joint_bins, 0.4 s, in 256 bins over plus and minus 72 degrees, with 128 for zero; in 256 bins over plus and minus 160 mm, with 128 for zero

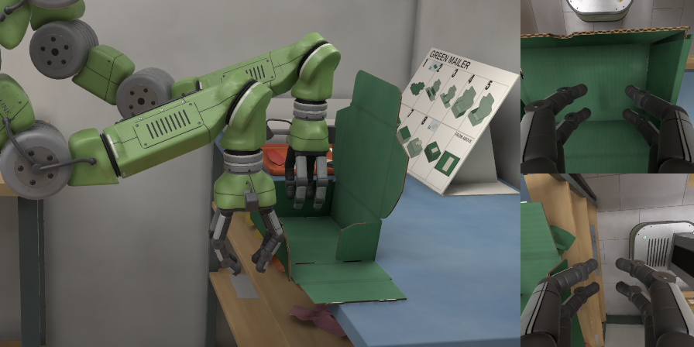R joints -4 -43 63 91 51 -137 -122, 375 -178 34, 7 0 -100, -100 4 -7, 22, tips 18 -19 147, 18 19 146, -18 19 147, -18 -19 147. L joints -20 8 43 62 119 150 45, 525 37 67, -1 0 -100, 5 100 0, 48, tips 19 30 147, 18 -34 147, -18 -31 147, -18 30 146. Torso joints 740. Base. Camera 94 -1412 531, 22 94 -27, 97 -22 5

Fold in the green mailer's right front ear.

128 128 128 128 128 128 128 46 128 128 128 128 128 128 128 128 128 128 128 128 127 133 109 131 143 108 144 91 128 128 128 128 129 128 128 128 128 128 128 128 128 128 128 128
